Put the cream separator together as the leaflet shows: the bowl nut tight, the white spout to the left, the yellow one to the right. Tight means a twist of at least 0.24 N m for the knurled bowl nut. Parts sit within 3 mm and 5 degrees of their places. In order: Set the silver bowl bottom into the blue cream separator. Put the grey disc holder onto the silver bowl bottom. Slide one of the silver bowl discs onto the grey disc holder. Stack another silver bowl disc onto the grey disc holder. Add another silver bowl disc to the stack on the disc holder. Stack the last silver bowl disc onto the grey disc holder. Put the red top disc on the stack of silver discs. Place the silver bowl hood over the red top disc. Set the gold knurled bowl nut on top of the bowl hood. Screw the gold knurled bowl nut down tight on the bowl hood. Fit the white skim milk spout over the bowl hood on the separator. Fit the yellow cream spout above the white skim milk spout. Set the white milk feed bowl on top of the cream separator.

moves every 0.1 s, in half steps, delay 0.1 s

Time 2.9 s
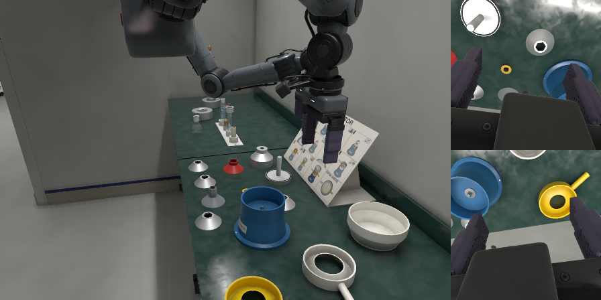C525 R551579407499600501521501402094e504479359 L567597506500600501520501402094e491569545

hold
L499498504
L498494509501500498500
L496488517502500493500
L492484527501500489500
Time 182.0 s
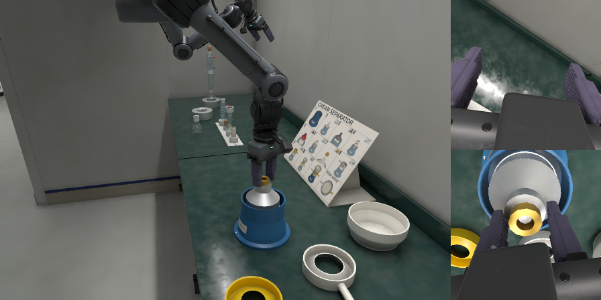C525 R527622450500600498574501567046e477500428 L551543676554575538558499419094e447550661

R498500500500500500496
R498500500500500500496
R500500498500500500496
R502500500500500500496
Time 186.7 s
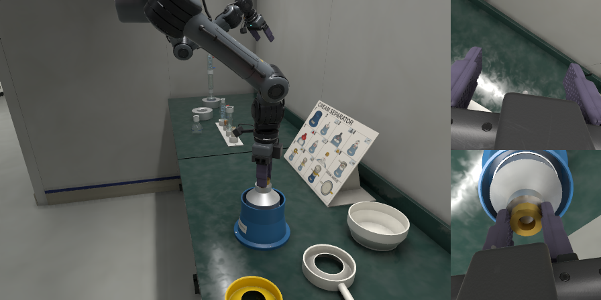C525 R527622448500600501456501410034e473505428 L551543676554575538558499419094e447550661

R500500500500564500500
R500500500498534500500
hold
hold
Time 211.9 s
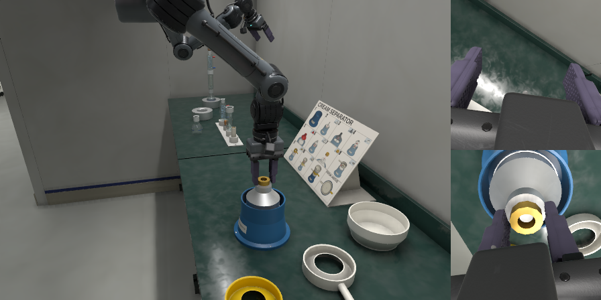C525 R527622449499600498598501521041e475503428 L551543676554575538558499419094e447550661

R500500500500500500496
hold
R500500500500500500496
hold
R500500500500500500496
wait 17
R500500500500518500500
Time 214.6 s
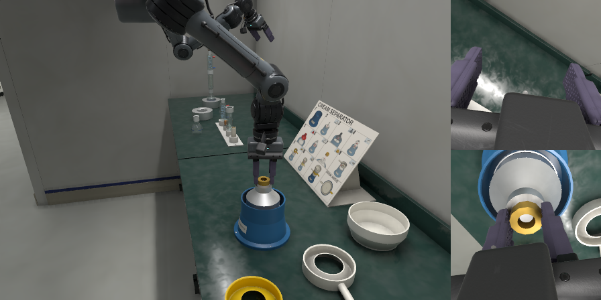C525 R527622449499600498599501489034e474504428 L551543676554575538558499419094e447550661

R500500498500578498500
R500500498500578498500
R501500498500576500500
R502500500500576500500
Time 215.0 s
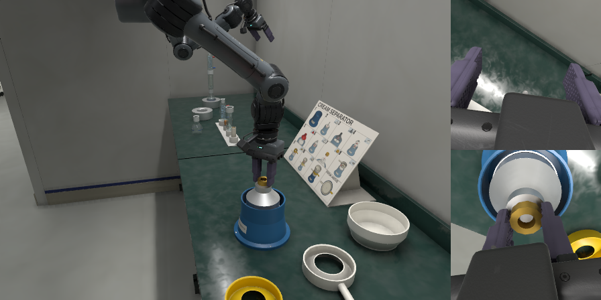C525 R527622448498600499576501435034e473505428 L551543676554575538558499419094e447550661

R501500498500578498500
R500500498500578498500
R500500500500578498500
R500500500498578499500
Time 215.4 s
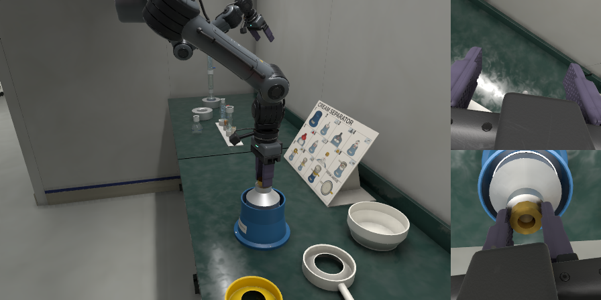C525 R527622448499600501526501403034e472507428 L551543676554575538558499419094e447550661

R500498500498576500500
R500500498500576500500
R500500498500578500500
R500500498500578500500
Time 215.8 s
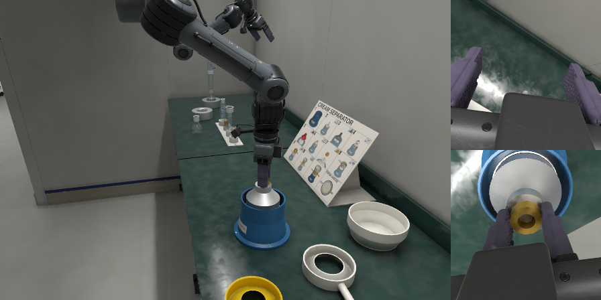C525 R527622448499600501467501406034e470509429 L551543676554575538558499419094e447550661

R500500500498578499500
R500500500498576499500
R500500500500576500500
R500500498500578500500
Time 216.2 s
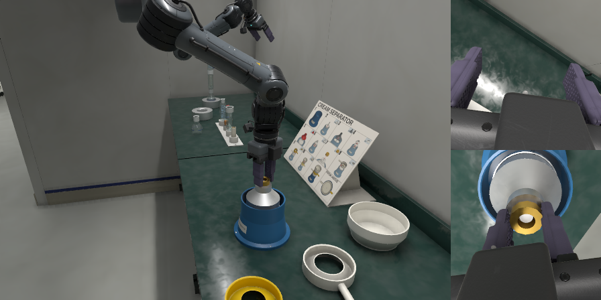C525 R526622448500600500420500440034e467512429 L551543676554575538558499419094e447550661

R500500500500560500500
R500498500500528500500
hold
hold
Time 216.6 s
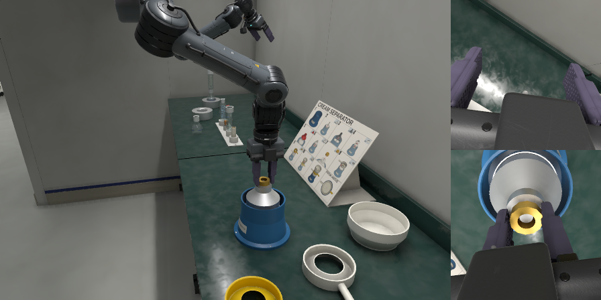C525 R526622448500600500402501479034e466515430 L551543676554575538558499419094e447550661

R500500500500500500519
hold
hold
hold
hold
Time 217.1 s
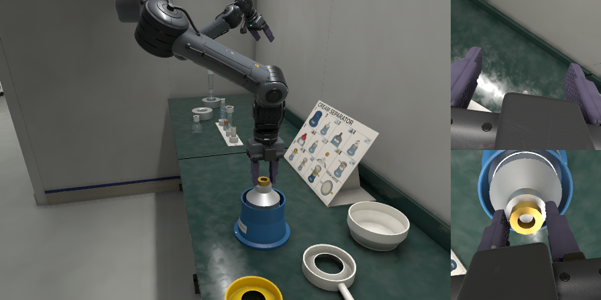C525 R526622448500600500402500479050e466515430 L551543676554575538558499419094e447550661

hold
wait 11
R500500500500486500500
R500500500500462500500
R500500500500446500500
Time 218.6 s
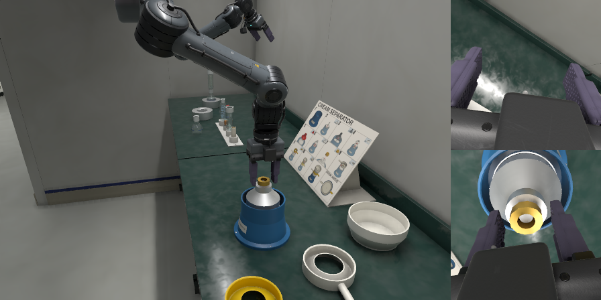C525 R526622448500600500404501471053e466514430 L551543676554575538558499419094e447550661

R500500500500440500500
R502498500500440500500
R500500500500440500500
R500500500500440500500
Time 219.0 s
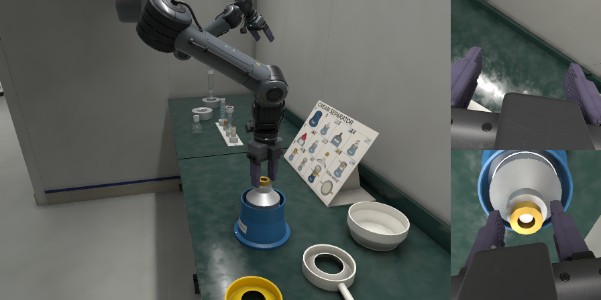C525 R526622448500600501423500436053e468512429 L551543676554575538558499419094e447550661

R500500500500440500500
R500500500500440502500
R500500500500440502500
R502498500500440500500
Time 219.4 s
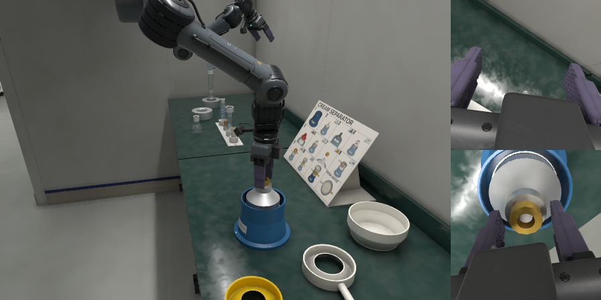C525 R526622448499600501461500408053e469510429 L551543676554575538558499419094e447550661

R500500500500440500500
R500500500500440500500
R500500500500442500500
R500500500500442500500
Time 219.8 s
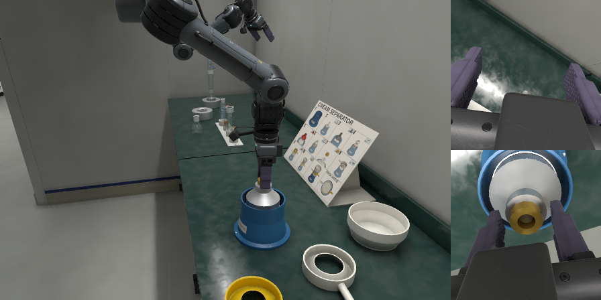C525 R527622448499600500506500400053e471508428 L551543676554575538558499419094e447550661

R500500500500440500500
R500500500500440500500
R498500500500440500500
R500500500500440500500
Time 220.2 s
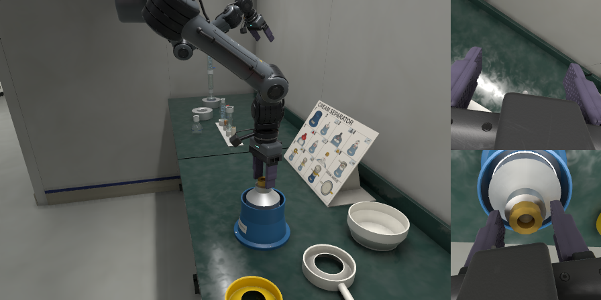C525 R527622448499600500550500413053e472506428 L551543676554575538558499419094e447550661

R501500498500440500500
R500500498500440502500
R500500500500440500500
R500500500500442500500
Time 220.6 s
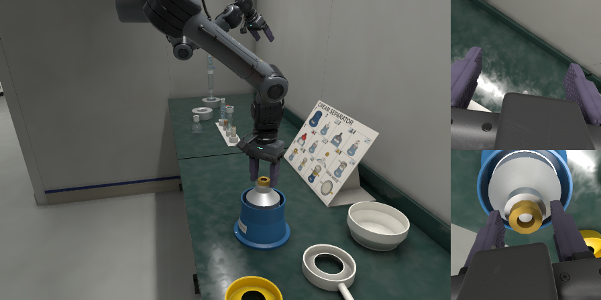C525 R527622448499600499584501446053e473505428 L551543676554575538558499419094e447550661

R498500500500442500500
R500500500500440500500
R502500501500440500500
R500500500498440500500
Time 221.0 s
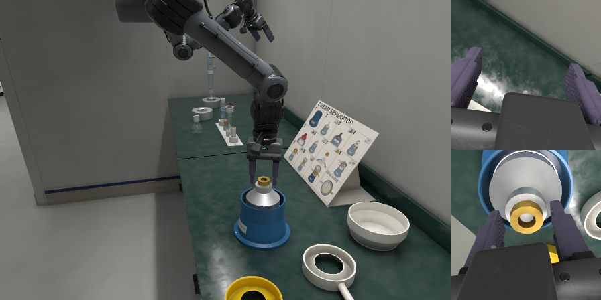C525 R527622449499600499600501494053e474504428 L551543676554575538558499419094e447550661

R500498500498454500500
R500498500500478500500
R500500500
hold
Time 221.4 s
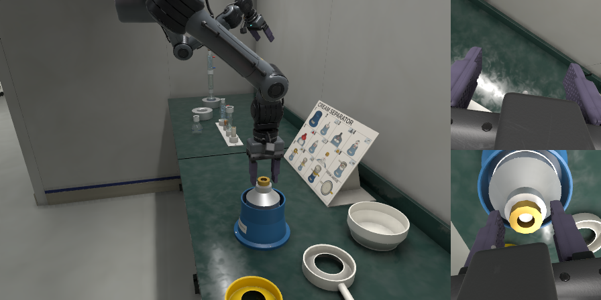C525 R527622449499600498598501521053e474503428 L551543676554575538558499419094e447550661

hold
hold
hold
hold
R500500500500500500496
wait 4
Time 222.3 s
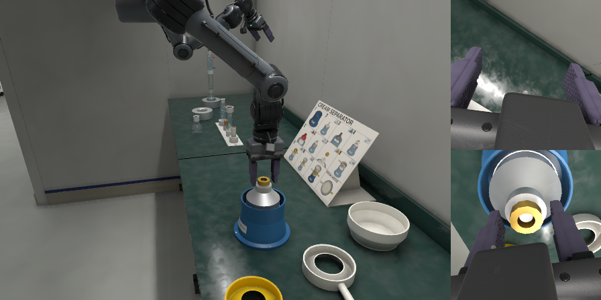C525 R527622449499600498598501521050e474503428 L551543676554575538558499419094e447550661

R500500500500500500496
hold
R500500500500500500496
hold
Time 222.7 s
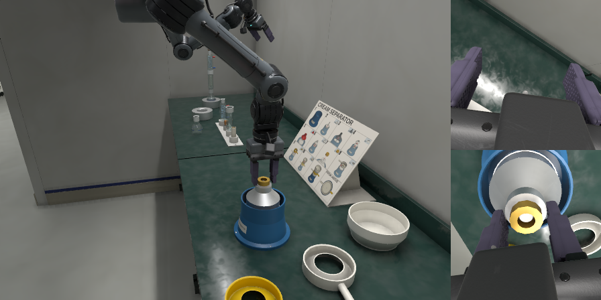C525 R527622449499600498598501521041e474503428 L551543676554575538558499419094e447550661

R500500500500500500496
hold
R500500500500500500496
hold
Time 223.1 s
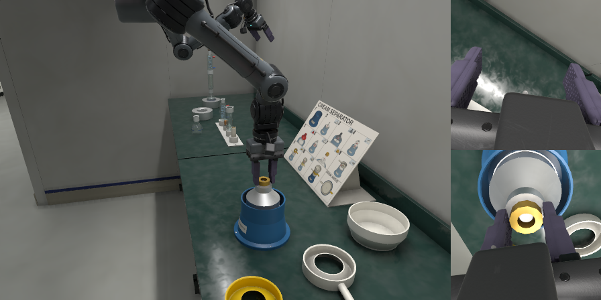C525 R527622449499600498598501521034e474503428 L551543676554575538558499419094e447550661

R500500500500500500496
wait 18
R500500500500518500500
R500500500500550500500
R500500500500572500500
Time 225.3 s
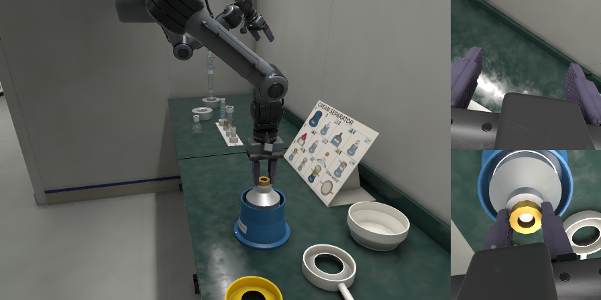C525 R527622449499600498599501510034e474503428 L551543676554575538558499419094e447550661

R500500500500578500500
R500500500500576500500
R500500500500576500500
R500500500500578498500
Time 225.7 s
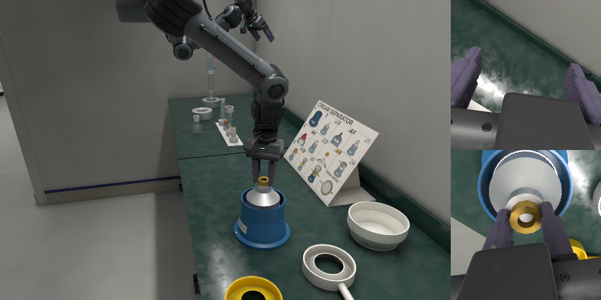C525 R527622449498600499588501453034e473505428 L551543676554575538558499419094e447550661

R500500500500578498500
R500500500500578500500
R500500500500578500500
R500500500500576498500
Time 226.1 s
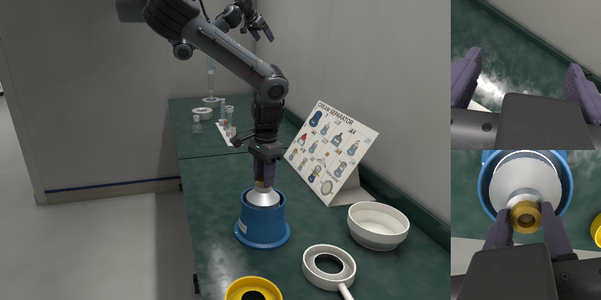C525 R527622448498600500540501408034e472507428 L551543676554575538558499419094e447550661

R500500500500576498500
R500500500500578500500
R500500500500578500500
R500500500498576499500
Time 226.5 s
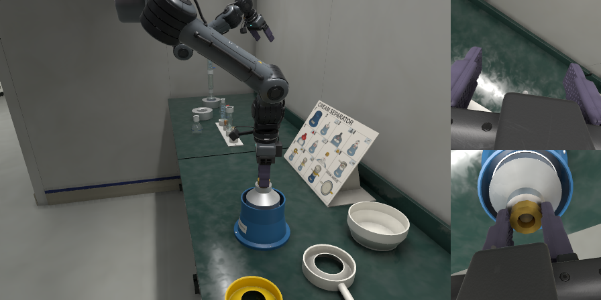C525 R527622448499600501488501401034e470509429 L551543676554575538558499419094e447550661

R500500500498578499500
R500500500500578500500
R500500500500576500500
R500500500500576500500
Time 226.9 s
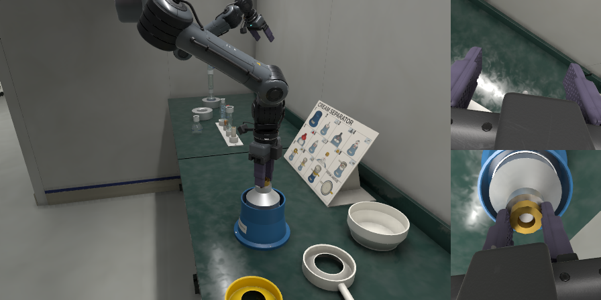C525 R526622448500600501435500424034e468512429 L551543676554575538558499419094e447550661

R500500500500578500500
R500500500500578500500
R500500500500560500500
R500500500500528500500
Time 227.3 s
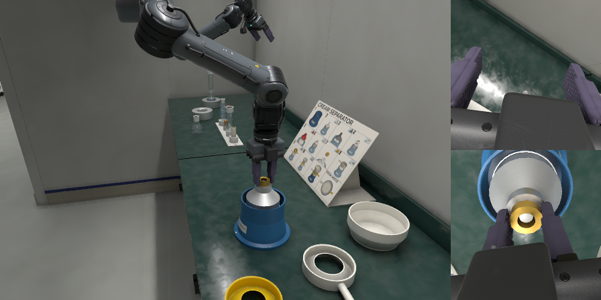C525 R526622448500600501404500473034e465516431 L551543676554575538558499419094e447550661

hold
hold
R500500500500500500519
hold
hold
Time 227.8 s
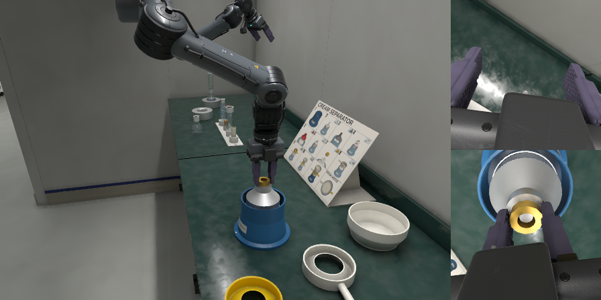C525 R526622448500600501402500479034e465516431 L551543676554575538558499419094e447550661

hold
hold
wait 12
R500500500500486500500
R500500500500462500500
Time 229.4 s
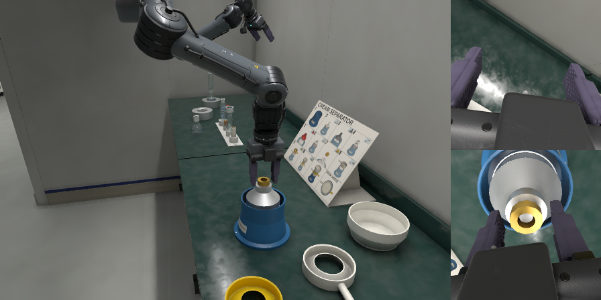C525 R526622448500600501402500479053e465516431 L551543676554575538558499419094e447550661

R500500500500446500500
R500500500500440500500
R500500500500440500500
R502500500500440500500
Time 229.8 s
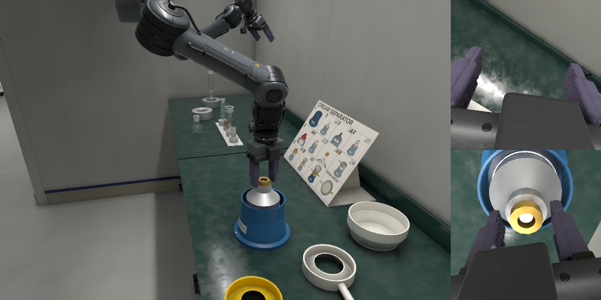C525 R526622448500600501416500445053e466514430 L551543676554575538558499419094e447550661

R500500498500440502500
R498500500500440502500
R500498500500440500500
R500500500500440500500
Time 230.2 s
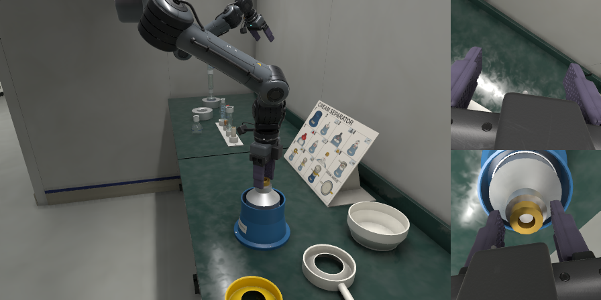C525 R526622448499600501450500413053e469512429 L551543676554575538558499419094e447550661

R500500500500440500500
R500500500500442500500
R500500498500442500500
R500500500500440500500
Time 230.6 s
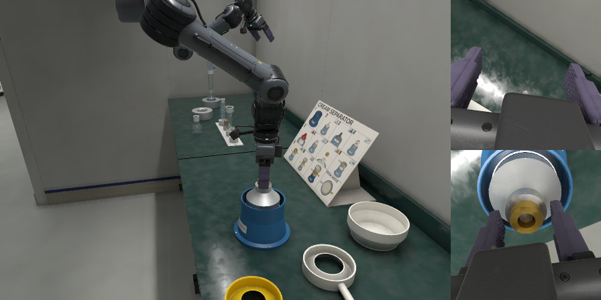C525 R527622448499600500494500400053e470509429 L551543676554575538558499419094e447550661

R502500500500440500500
R500500500500440502500
R500500500500440502500
R500498502500440500500
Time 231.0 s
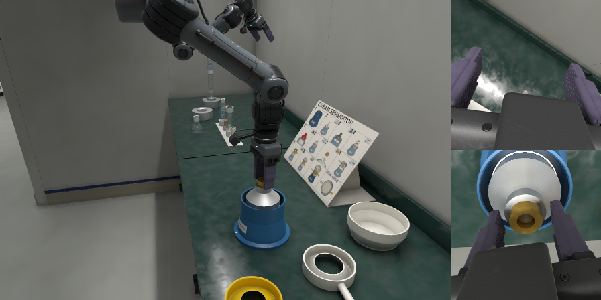C525 R527622448498600500540500408053e471508428 L551543676554575538558499419094e447550661

R500500500500440500500
R500500500500440500500
R500500500500442500500
R500500500500442500500
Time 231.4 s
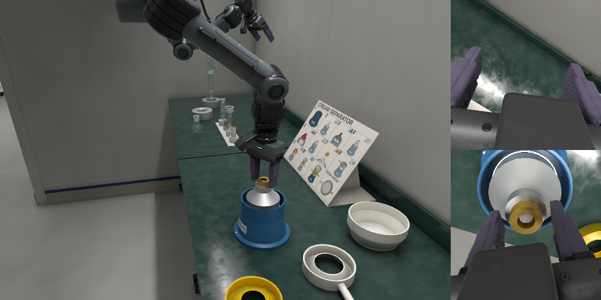C525 R527622449498600499577501436053e473506428 L551543676554575538558499419094e447550661

R502500500500440500500
R500500500500440500500
R500500500500440500500
R500500500500440500500
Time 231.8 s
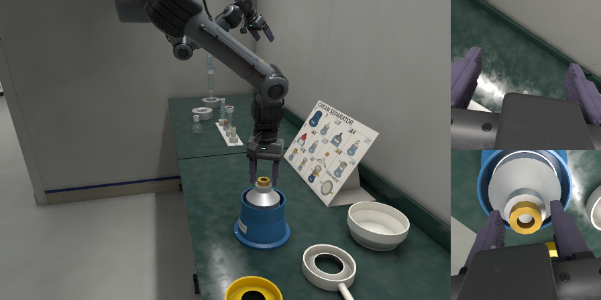C525 R527622449499600498597501477053e473505428 L551543676554575538558499419094e447550661

R500500500500440500500
R500500500500454500500
R500500500500480500500
R500500500
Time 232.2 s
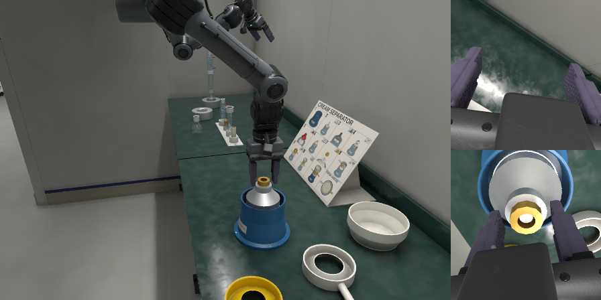C525 R527622449500600498598501519053e474504428 L551543676554575538558499419094e447550661

hold
R500500500500500500500
hold
hold
hold
R500500500500500500496
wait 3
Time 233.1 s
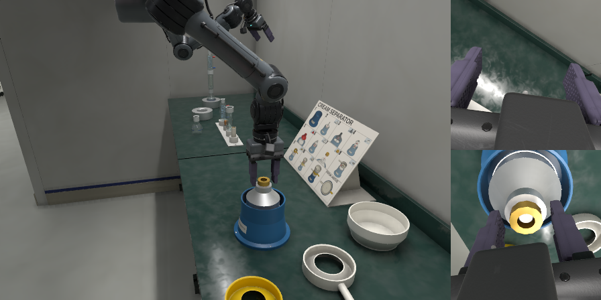C525 R527622449500600498598501521050e474504428 L551543676554575538558499419094e447550661

R500500500500500500496
hold
R500500500500500500496
hold
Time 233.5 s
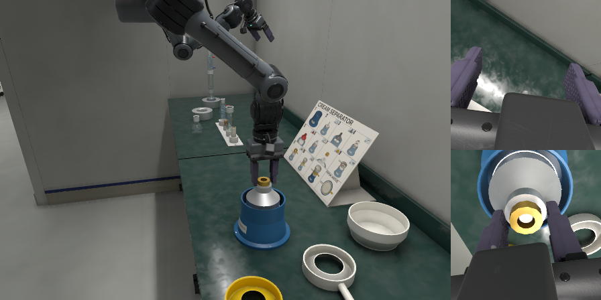C525 R527622449500600498598501521041e474504428 L551543676554575538558499419094e447550661

R500500500500500500496
hold
R500500500500500500496
hold
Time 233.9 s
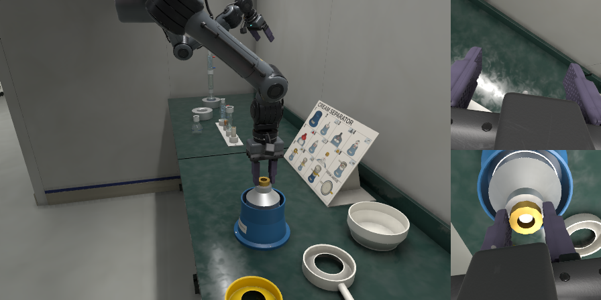C525 R527622449500600498598501521034e474504428 L551543676554575538558499419094e447550661

R500500500500500500496
hold
R500500500500500500496
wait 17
R500500500500518500500
R500500500500550500500
R500500500500570500500
